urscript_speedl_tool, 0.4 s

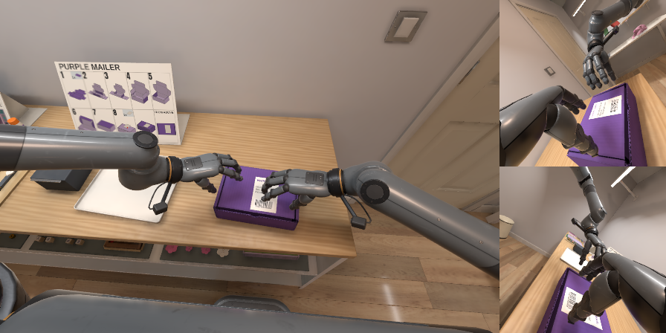R 83 507 261, -41 91 5, -88 -41 24, 68, tips 14 7 126, 27 90 127, 6 93 128, -17 94 124. L -72 508 318, 38 91 16, -84 41 -35, 68, tips 15 -7 126, 28 -91 127, 6 -93 128, -17 -93 125. Base. Camera 1477, 0 81 59, 100 0 0

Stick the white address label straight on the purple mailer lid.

speedl(in_tool([0.028, -0.069, -0.117, -0.12, -0.13, 0.18]), a=5) # right
rq_move(0) # right
set_thumb([0.009, -0.008, -0.003]) # right
set_index([0.001, 0.004, -0.004]) # right
set_middle([0.000, 0.007, -0.001]) # right
set_ring([-0.002, 0.016, -0.004]) # right
speedl(in_tool([-0.013, 0.055, -0.113, 0.09, -0.06, -0.10]), a=5) # left
rq_move(0) # left
set_thumb([0.008, 0.007, -0.002]) # left
set_index([0.001, -0.015, -0.006]) # left
set_middle([0.000, -0.004, -0.004]) # left
set_ring([-0.001, -0.019, -0.006]) # left
set_base([0.000, 0.000, 0.000])
